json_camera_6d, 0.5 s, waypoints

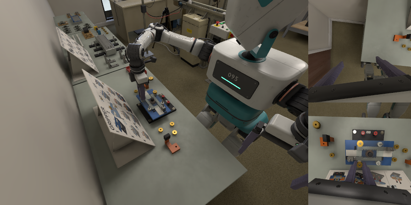R -66 -36 795, 5 68 73, 39 66 -64, 21. L 324 180 418, 5 68 73, -70 -50 51, 128. Base. Camera 651, -5 -68 -73
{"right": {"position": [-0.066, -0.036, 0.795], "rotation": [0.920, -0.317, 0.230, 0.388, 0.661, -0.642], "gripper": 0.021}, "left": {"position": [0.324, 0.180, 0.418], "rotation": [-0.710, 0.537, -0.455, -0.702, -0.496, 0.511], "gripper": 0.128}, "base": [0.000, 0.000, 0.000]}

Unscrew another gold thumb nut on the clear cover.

{"right": {"position": [-0.066, -0.036, 0.795], "rotation": [0.635, -0.587, 0.502, 0.771, 0.440, -0.461], "gripper": 0.036}, "left": {"position": [0.324, 0.180, 0.418], "rotation": [-0.710, 0.537, -0.455, -0.702, -0.496, 0.511], "gripper": 0.128}, "base": [0.000, 0.000, 0.000]}
